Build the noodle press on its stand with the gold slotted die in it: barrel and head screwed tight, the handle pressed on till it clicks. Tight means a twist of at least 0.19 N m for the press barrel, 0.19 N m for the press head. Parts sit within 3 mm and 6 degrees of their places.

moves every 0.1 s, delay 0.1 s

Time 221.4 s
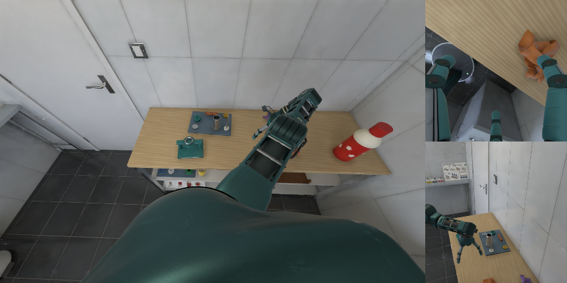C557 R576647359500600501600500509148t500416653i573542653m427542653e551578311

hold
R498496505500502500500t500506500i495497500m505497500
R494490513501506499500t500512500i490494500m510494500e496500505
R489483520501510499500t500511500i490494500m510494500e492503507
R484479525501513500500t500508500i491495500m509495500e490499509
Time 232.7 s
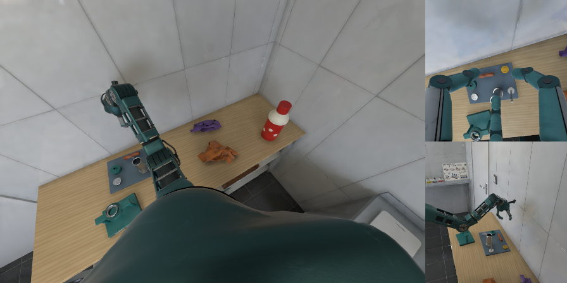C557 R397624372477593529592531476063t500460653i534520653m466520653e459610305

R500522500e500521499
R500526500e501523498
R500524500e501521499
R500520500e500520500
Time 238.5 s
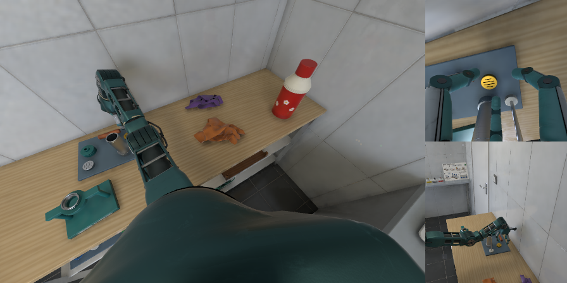C557 R397628368500600501597500475064t500460653i534520653m465520653e450590312

R496502484500482500500
R496509485500482500500
R497515488499482500500
R499518491499482500500
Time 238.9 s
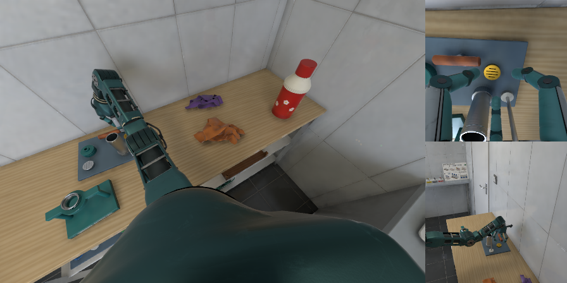C557 R395628361500600501600500503064t500460653i534520653m465520653e450591311

R500519494500482500500
R499519497500483500500
R499519498499487500500
R500518499500492500500
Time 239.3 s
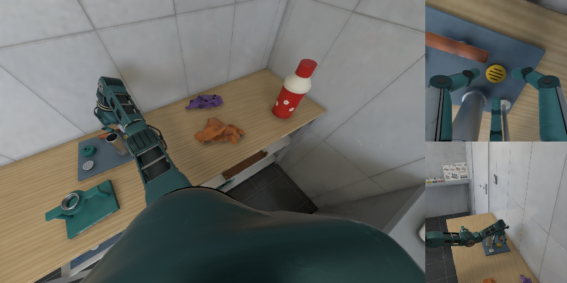C557 R394636358500600500596500530064t500460653i534520653m465520653e450591311

R500517500500496500500
R500515500
R500508501
hold
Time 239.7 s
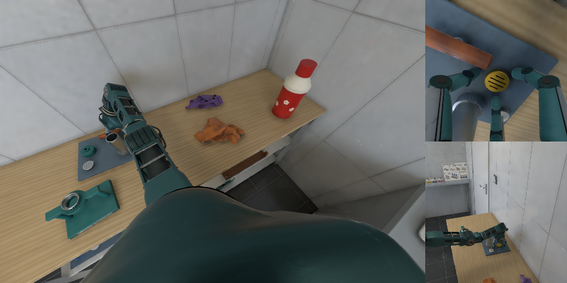C557 R394644358500600500593500537064t500460653i534520653m465520653e450590312

Ri501501500
hold
Rt500504500i498499500m503498500
Rt500509500i492496500m508495500
Rt500513500i490494500m511494500
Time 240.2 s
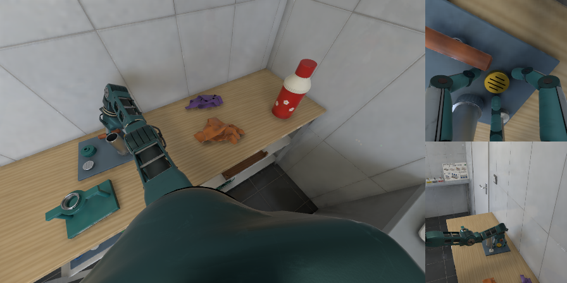C557 R394644358500600500593500537061t500462653i534519652m465520653e449589312

R500502500t500506500i490494500m511494500
Rt500506500i495497500m505497500
Rt500502499i499499499m501500499
Rt500507497i494496497m505497497
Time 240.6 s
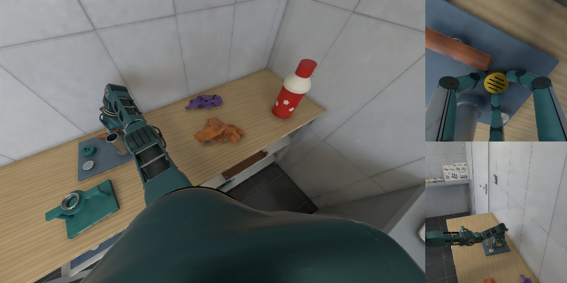C557 R394644358500600500593500537041t500471653i525515653m475514653e449590312

Rt500512496i487492495m512493495
Rt500514495i483490493m515491494
hold
Ri485491493
Ri485491493
Ri485491493
hold
R501499500
R501495500e500496500
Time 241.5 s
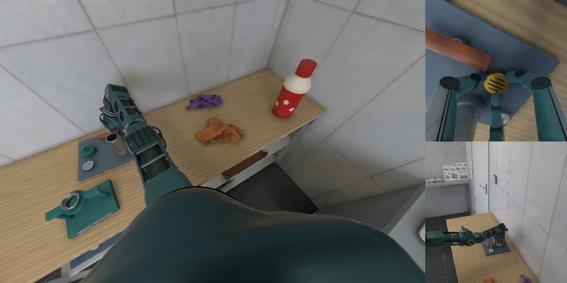C557 R394644358500600500593500537038t500473652i524514652m476514652e450590312

R500490500e500490500
R500485500e500485500
R500482499e500483500
R500479500e500481500
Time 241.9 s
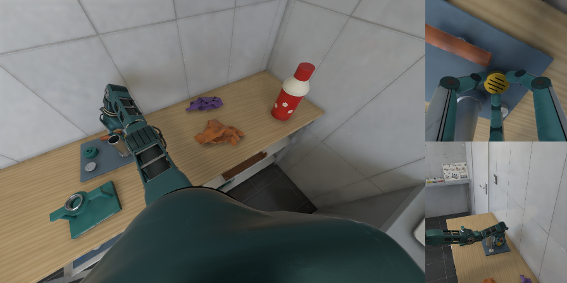C557 R394644358500600500593500537038t500473652i524514652m476514652e450591312

R500476500e500481500
R500476500e500481500
R500479500e500481500
R500481500e500481500
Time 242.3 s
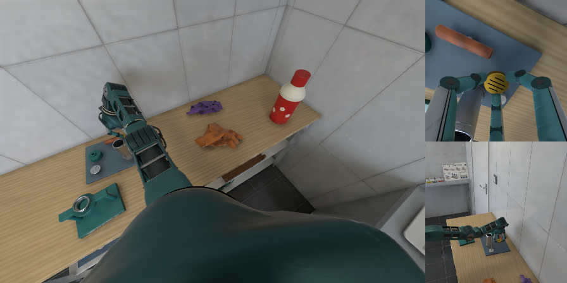C557 R394642358500600500593500537038t500473652i524514652m476514652e450591312

R500482500i485490493e500482500
R500483500i485490493e500483500
R500483500i485490493e500483500
R500482500i485490493e500483500
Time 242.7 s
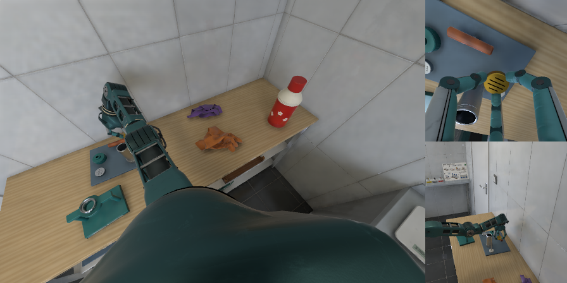C557 R394642358500600500593500537038t500473652i524514652m476514652e450591312

R500483500i485490493e500483500
R500483500i485490493e500483500
R500483500i485490493e500483500
R500482500i485490493e500484500
